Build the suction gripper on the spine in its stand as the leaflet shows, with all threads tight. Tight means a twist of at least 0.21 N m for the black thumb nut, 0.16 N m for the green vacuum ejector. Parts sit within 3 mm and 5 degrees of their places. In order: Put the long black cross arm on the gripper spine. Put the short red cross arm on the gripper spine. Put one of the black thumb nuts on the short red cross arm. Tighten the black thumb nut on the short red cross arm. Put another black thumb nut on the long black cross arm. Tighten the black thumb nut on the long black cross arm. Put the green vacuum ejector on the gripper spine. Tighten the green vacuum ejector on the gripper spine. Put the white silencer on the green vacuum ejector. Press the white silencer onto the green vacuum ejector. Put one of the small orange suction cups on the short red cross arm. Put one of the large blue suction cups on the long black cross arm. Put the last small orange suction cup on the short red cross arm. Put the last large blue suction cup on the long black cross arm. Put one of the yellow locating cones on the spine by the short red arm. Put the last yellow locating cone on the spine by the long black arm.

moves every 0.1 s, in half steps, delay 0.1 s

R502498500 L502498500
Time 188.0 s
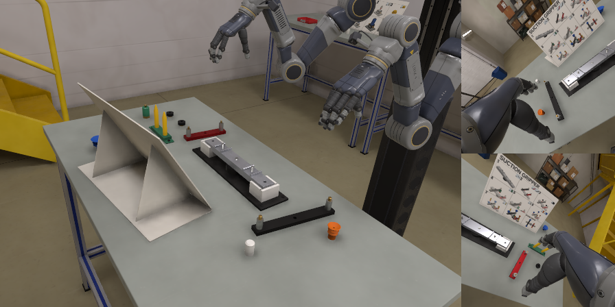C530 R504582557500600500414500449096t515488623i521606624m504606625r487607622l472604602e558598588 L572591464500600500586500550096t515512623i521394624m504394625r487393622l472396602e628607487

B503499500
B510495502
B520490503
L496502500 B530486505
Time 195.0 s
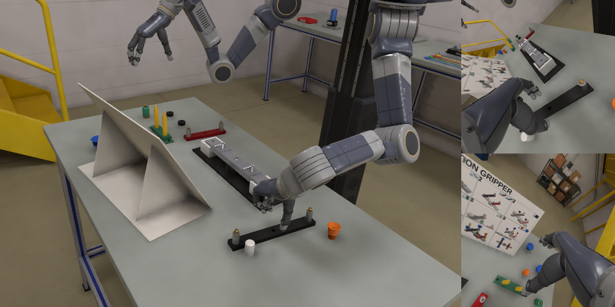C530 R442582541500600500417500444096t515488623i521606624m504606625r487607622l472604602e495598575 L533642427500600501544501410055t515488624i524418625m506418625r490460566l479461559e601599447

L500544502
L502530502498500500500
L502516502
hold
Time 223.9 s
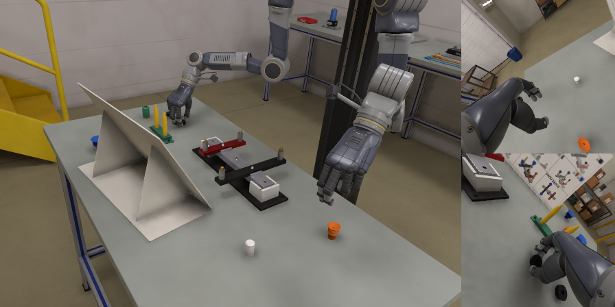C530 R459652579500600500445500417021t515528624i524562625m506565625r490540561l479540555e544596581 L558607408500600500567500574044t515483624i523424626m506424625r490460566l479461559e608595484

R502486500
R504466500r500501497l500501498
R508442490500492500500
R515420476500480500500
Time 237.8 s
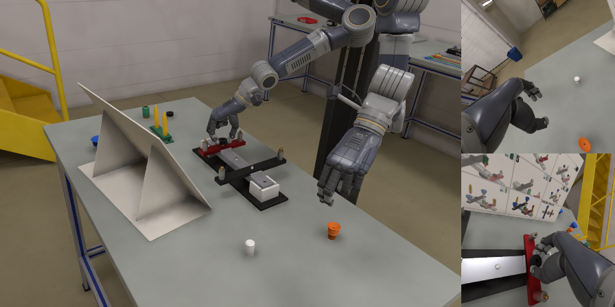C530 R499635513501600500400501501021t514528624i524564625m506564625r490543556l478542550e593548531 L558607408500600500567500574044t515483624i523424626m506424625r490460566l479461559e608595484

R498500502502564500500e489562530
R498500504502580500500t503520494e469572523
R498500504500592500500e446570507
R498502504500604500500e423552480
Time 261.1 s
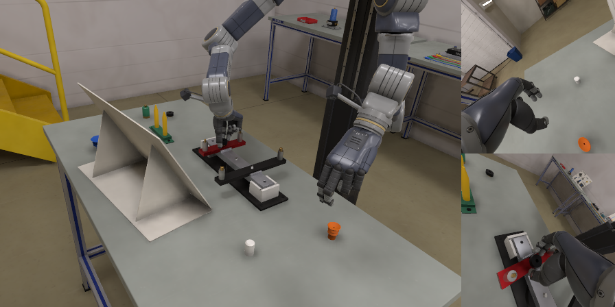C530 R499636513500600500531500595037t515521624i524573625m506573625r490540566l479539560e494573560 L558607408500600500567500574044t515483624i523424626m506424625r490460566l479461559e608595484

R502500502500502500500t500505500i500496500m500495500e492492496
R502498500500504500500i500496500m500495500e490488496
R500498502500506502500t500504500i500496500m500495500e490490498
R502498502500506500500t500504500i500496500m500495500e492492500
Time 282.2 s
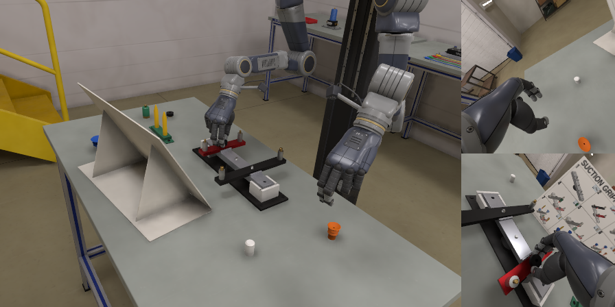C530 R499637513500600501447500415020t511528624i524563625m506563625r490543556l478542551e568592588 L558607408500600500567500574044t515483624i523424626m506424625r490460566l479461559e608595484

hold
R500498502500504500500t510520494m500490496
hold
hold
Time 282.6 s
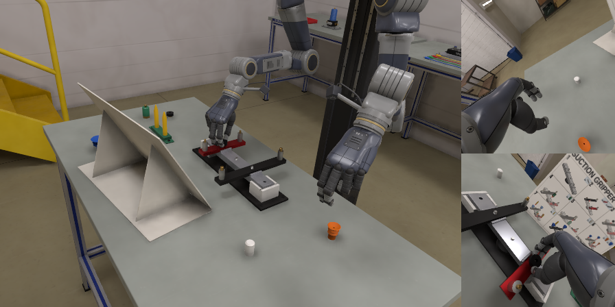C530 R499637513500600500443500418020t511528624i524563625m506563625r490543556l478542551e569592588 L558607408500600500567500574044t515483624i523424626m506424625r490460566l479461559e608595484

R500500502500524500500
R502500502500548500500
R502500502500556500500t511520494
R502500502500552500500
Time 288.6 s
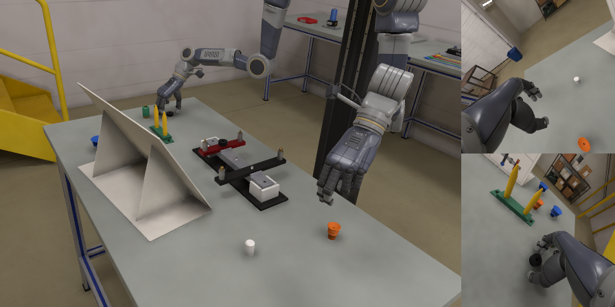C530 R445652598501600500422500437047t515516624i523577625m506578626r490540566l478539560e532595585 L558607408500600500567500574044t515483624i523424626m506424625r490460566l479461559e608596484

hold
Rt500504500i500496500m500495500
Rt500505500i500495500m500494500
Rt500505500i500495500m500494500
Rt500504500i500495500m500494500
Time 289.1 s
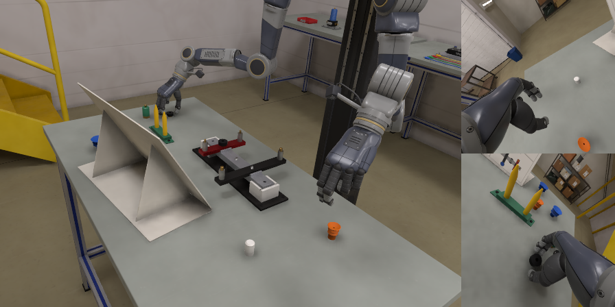C530 R445652598500600500422500437037t515520624i523572625m506572626r490540566l478539560e532595585 L558607408500600500567500574044t515483624i523424626m506424625r490460566l479461559e608596484

Rt500504500i500495500m500494500
Rt500504500i500495500m500494500
Rt500504500i500495500m500494500
Rt500504500i500495500m500494500
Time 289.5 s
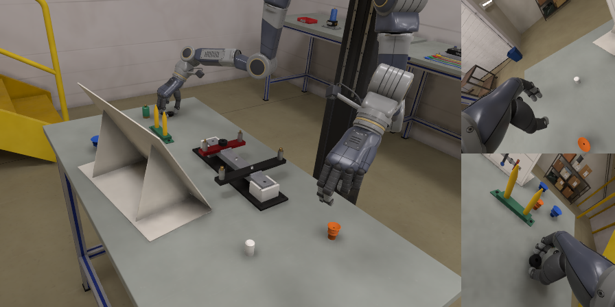C530 R445652598500600500422500437026t515525624i523566626m506564626r490540566l478539560e532595585 L558607408500600500567500574044t515483624i523424626m506424625r490460566l479461559e608596484

Rt500504500i500495500m500494500
Ri500498500m500498499
Rt501511497i499496498m500496497r500501499l500500498
Rt501518495i499493497m500493496r500500497l501500497
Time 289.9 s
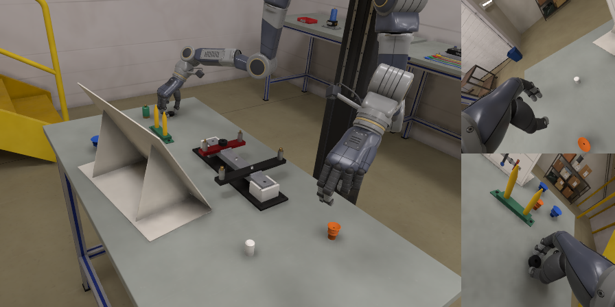C530 R445652598500600500422500437022t515525625i524564626m506562626r490540565l478539559e532595585 L558607408500600500567500574044t515483624i523424626m506424625r490460566l479461559e608596484

Rt502520494i499491497m500491496r500500497
Rt502520494i499489497m499490496r500500497l501501497
Rm499489496r500500497
Rt502520494r500500497l500500498
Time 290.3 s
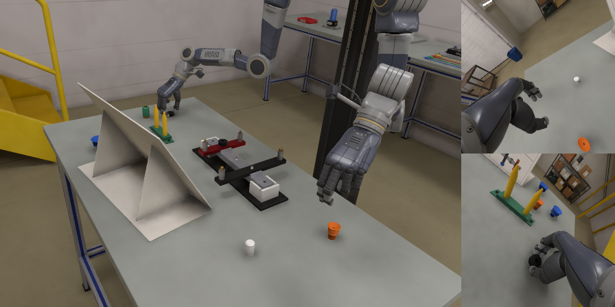C530 R445652598501600500422500437020t515527624i524564625m506561625r490540561l479540555e532595585 L558607408500600500567500574044t515483624i523424626m506424625r490460566l479461559e608596484

Ri498488496m500491496r500500497l500500498
R502496500t502521494l500501498
R502476500m500494497r500501498l500501498
R504454496500496500500m500495498r500501498l500501498
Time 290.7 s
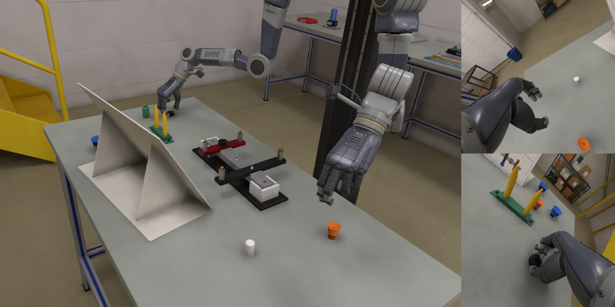C530 R445651598501600500422500437018t515528624i524564625m506558624r490540559l479540553e532595585 L558607408500600500567500574044t515483624i523424626m506424625r490460566l479461559e608596484

R510428482500486500500
R523412465500476500500
R538420443500466500500i497487496r499501499l500501499
R548440423500460500500
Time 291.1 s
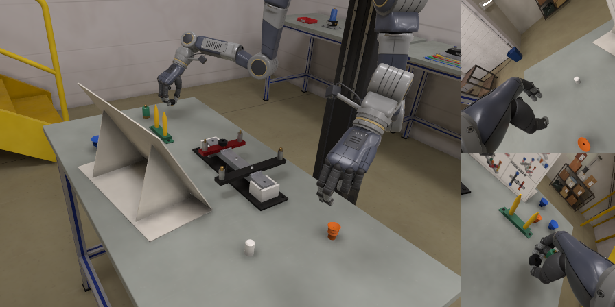C530 R450634590500600500434500425018t514528624i524564625m506559624r490541557l478541551e534596584 L558607408500600500567500574044t515483624i523424626m506424625r490460566l479461559e608596484

R556462411498454498500
R560478408498450498500t503520494r500502499
R562488408500446500500
R562492408498444500500
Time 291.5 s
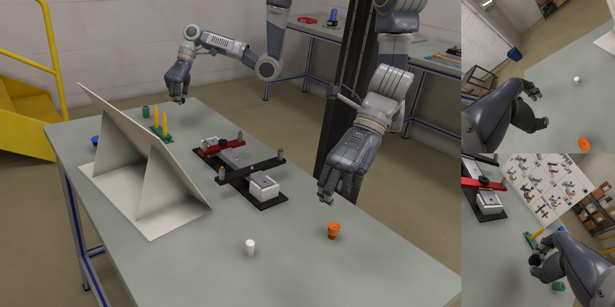C530 R461628573500600501460501408019t515528624i523565626m506559625r490543556l478542551e538596583 L558607408500600500567500574044t515483624i523424626m506424625r490460566l479461559e608596484

R560494408498442498500
R558496408500440498500
R558496408500438500500
R559496406498438500500
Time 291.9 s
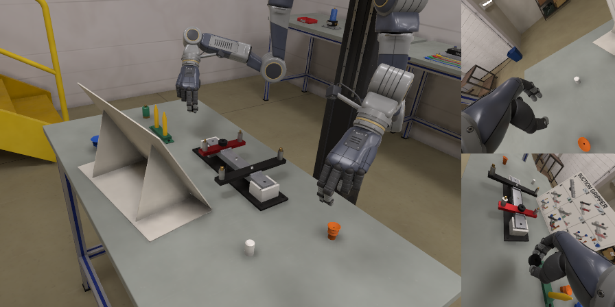C530 R474627553500600501504501400019t516528624i523564626m506560625r490543556l478542551e541596582 L558607408500600500567500574044t515483624i523424626m506424625r490460566l479461559e608596484

R561494404498438498500
R565494404498436498500
R562496408498438500500
R560496412498440500500
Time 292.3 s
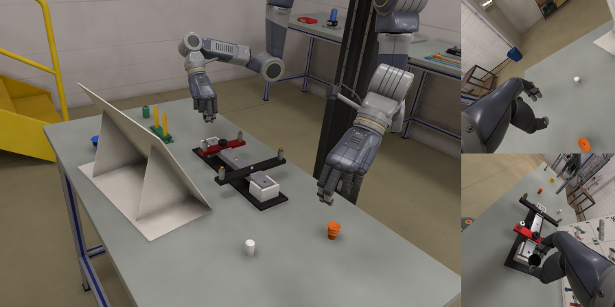C530 R487626532500600501550501413020t516528624i523564626m506561625r490543556l478542551e538596582 L558607408500600500567500574044t515483624i523424626m506424625r490460566l479461559e608596484

R562498414500442500500
R564498412500444500500
R562496410498446500500
R560494410498450498500
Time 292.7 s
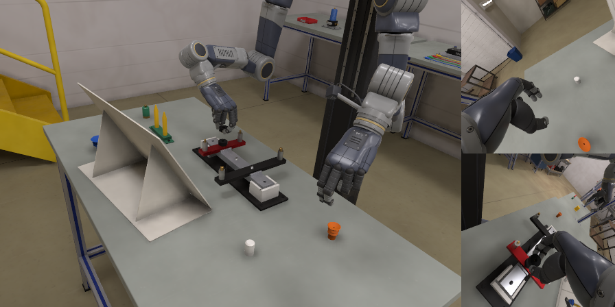C530 R501626512499600501582501443020t516528624i523564626m506561625r490543556l478542551e528595578 L558607408500600500567500574044t515483624i523424626m506424625r490460566l479461559e608596484

R560496410498454498500
R558500410498460500500e446470439
R554506411498466500500e456466431
R548514417498472500500
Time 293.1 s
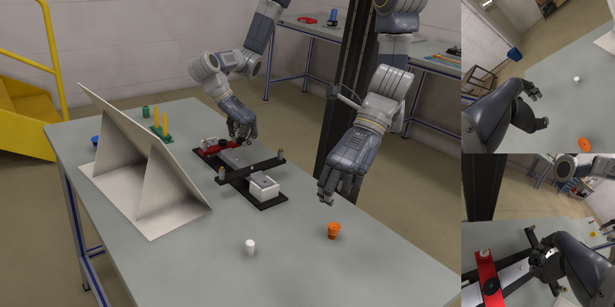C530 R516626490499600502597501476020t516528624i523564626m506561625r490543556l478542551e514588562 L558607408500600500567500574044t515483624i523424626m506424625r490460566l479461559e608596484

R538520439496482498500t500520493
R523524465
R510516486498500500500
hold
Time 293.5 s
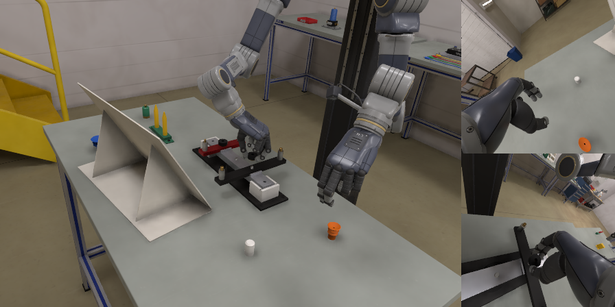C530 R522631481500600501599500485020t515528624i523564625m506561625r490543556l478542551e513584554 L558608408500600500567500574044t515483624i523424626m506424625r490460566l479461559e608596484

hold
hold
hold
R500500502
hold
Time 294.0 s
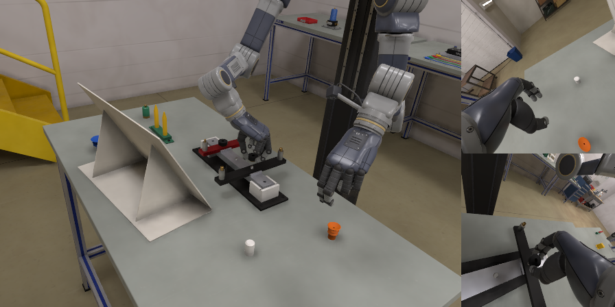C530 R522631481500600501599500484020t515528624i523564625m506561625r490543556l478542551e513584554 L558607408500600500567500574044t515483624i523424626m506424625r490460566l479461559e608596484

R500506500
R502516496
R502522496498500500500
R502520500
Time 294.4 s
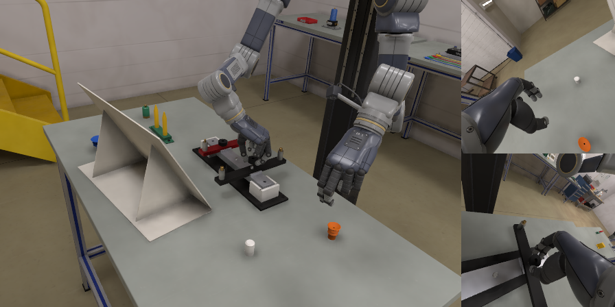C530 R522634480500600500599500484020t515528624i523564625m506561625r490543556l478542551e513584553 L558607408500600500567500574044t515483624i523424626m506424625r490460566l479461559e608596484

R502514502
hold
hold
hold
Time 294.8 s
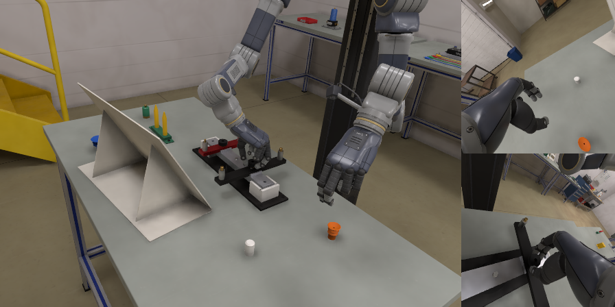C530 R522635480500600500599500484019t515528624i523564625m506560625r490543556l478542551e514584553 L558607408500600500567500574044t515483624i523424626m506424625r490460566l479461559e608596484

R500502502500528500500
R500502502500560500500
R500502504500586500500
R498502504500604500500
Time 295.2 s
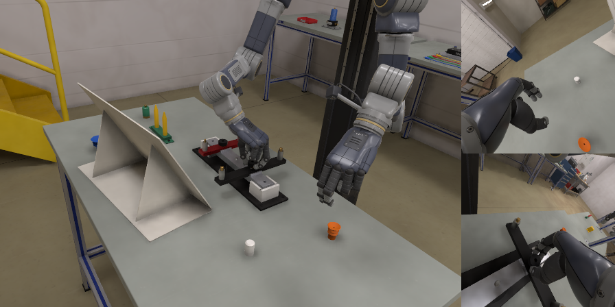C530 R521635480500600500586500448019t514527624i523563625m506560625r490543556l478542551e520590563 L558607408500600500567500574044t515483624i523424626m506424625r490460566l479461559e608596484

R498502506500612500500
R498502506500614502500t504521494m500494498
R498502506500606502500
R498502506500596500500
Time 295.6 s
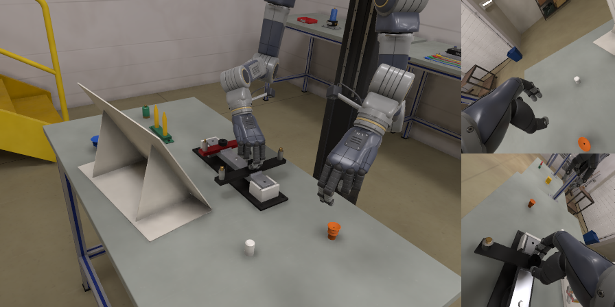C530 R521635480500600500521500402019t514528624i523563625m506561625r490543556l478542551e536596577 L558607408500600500567500574044t515483624i523424626m506424625r490460566l479461559e608596484

R498504506500590500500
R500502508500588500500
R500502508500586502500
R502502508500588502500
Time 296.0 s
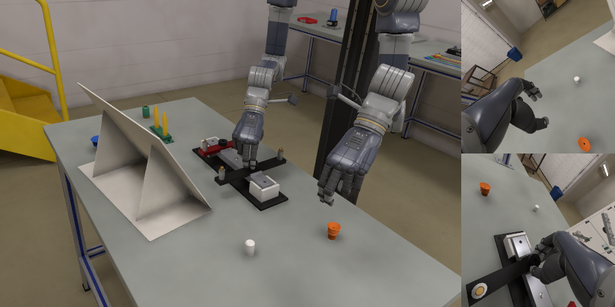C530 R520635481500600500458500409019t514528624i523564625m506561625r490543556l478542551e541596582 L558607408500600500567500574044t515483624i523424626m506424625r490460566l479461559e608596484

R502502508500590500500
R502502506502594500500
R502502506502604500500
R504502508500612500500e483482402
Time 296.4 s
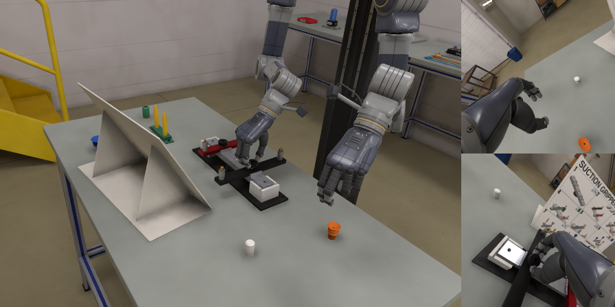C530 R520635481500600500414500450019t514528624i523564625m506561625r490543556l478542551e538596575 L558607408500600500567500574044t515483624i523424626m506424625r490460566l479461559e608596484

R504502506500616500500e497474392
R504502506502616500500
R504502504502614500500
R504502504502608498500t505521493i498487495
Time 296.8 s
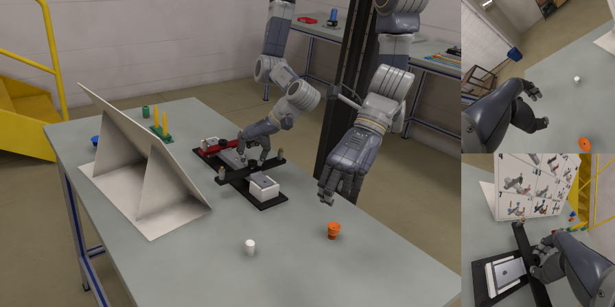C530 R521635482500600499409500542019t514528624i523564625m506560625r490543556l478542551e537588548 L558607408500600500567500574044t515483624i523424626m506424625r490460566l479461559e608596484

R504500504502590498500
R504500504502564500500
R502500504500532500500
hold
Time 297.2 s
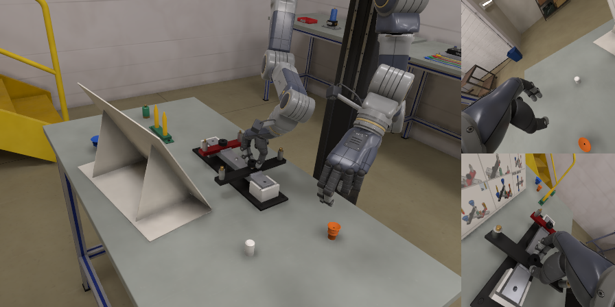C530 R522635482499600500438499579019t515528624i523564625m506560625r490543556l478542551e539582538 L558608408500600500567500574044t515483624i523424626m506424625r490460566l479461559e608596484

hold
hold
hold
Rt504527490i498484494m499492497
Rt504528490i498483494m499491497e482494496
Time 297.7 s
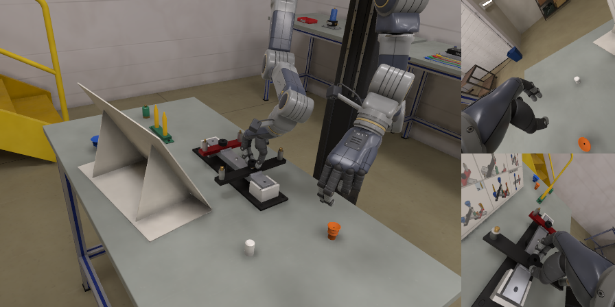C530 R522635482500600500439500579019t516528624i523564625m506560625r490543556l478542551e539582537 L558607408500600500567500574044t515483624i523424626m506424625r490460566l479461559e608596484

Rt504529489e468492495
Re464490495
Re466490493
Re468488493
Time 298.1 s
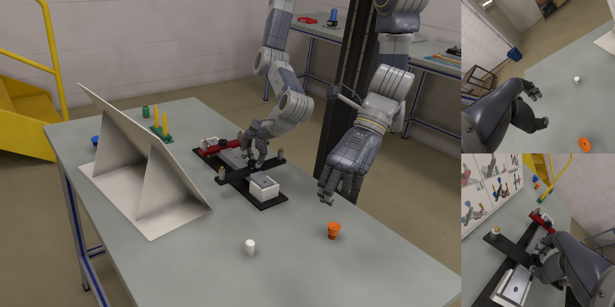C530 R522635482500600500439500579018t516528624i524564625m505559625r490543556l478542551e532580536 L558607408500600500567500574044t515483624i523424626m506424625r490460566l479461559e608595484

Re468488491
Re468486491
Re468484489
Re470482489
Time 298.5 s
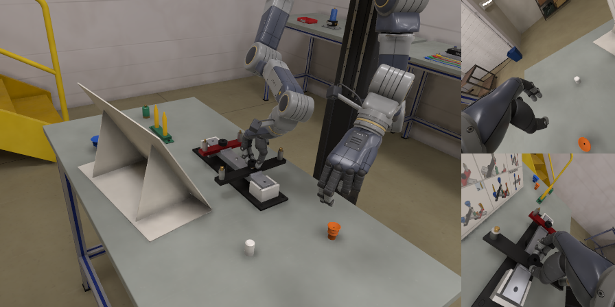C530 R522635482500600500439500579018t516528624i524564625m505559625r490543556l478542551e525577535 L558607408500600500567500574044t515483624i523424626m506424625r490460566l479461559e608596484

Re470478487
Re470476487
Re472476485
Re474474485
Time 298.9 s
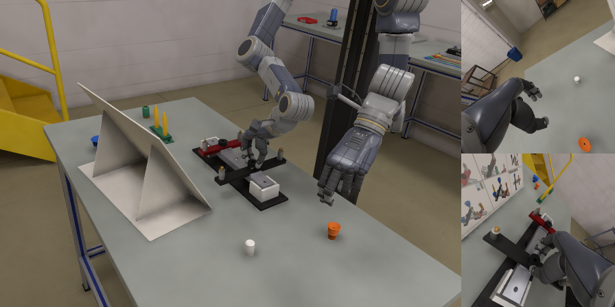C530 R522635482500600500439500579018t516528624i524564625m505559625r490543556l478542551e519572532 L558608408500600500567500574044t515483624i523424626m506424625r490460566l479461559e608596484

Rt502515496i498491497m500496498e480476487
R500502504500498500500t500499500i500499500m500499500
R502502504500494500500t500499500i500502500m500502500
R502500502500494498500t500498500i500503500m500503500
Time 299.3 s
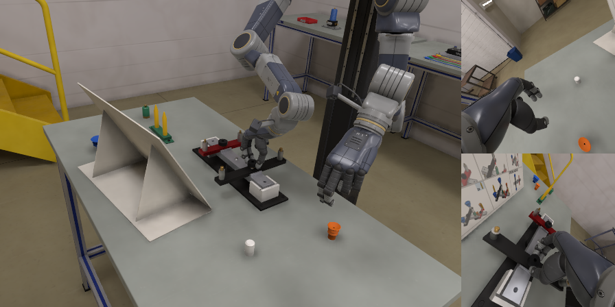C530 R522635482499600500438499579021t515525624i524564625m505559625r490543556l478542551e516569531 L558607408500600500567500574044t515483624i523424626m506424625r490460566l479461559e608595484

R502500500500480498500t500498500i500504500m500505500e490496502
R500498500498456500500t500494500i500507500m500512500r500499502l500499501
R500498500498428500500t500495500i500505500r500496504l501497503
R500498502500404500500t500498500i500503500r500499505l500499504e453502537
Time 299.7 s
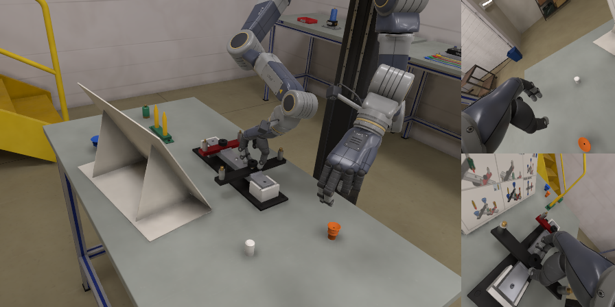C530 R522636481500600500416500555035t515520624i524571625m505571625r490541558l478541552e512570534 L558608408500600500567500574044t515483624i523424626m506424625r490460566l479461559e608595484

R502498502500392500500m501502500r500499503l500499503
R502498502500388500500i500501500r500501504l501499505e431486550
R502500502500386500500r500501504
R500500502500388500500r500501503l501500504
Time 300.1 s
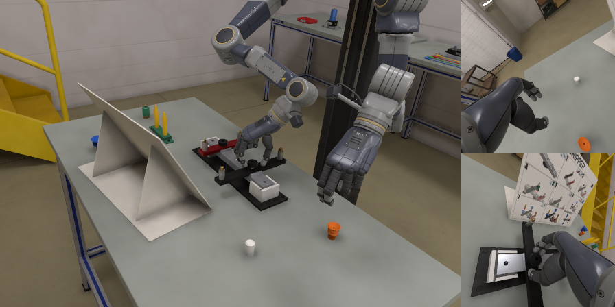C530 R522635481500600500401500485037t515520624i524572625m506572625r490541562l479539557e502569542 L558607408500600500567500574044t515483624i523424626m506424625r490460566l479461559e608596484

R500498502498388500500r500500502e422448558
R500498502498388500500
R500500502500388500500r500499501e431416540
R500500502500388500500e441398518
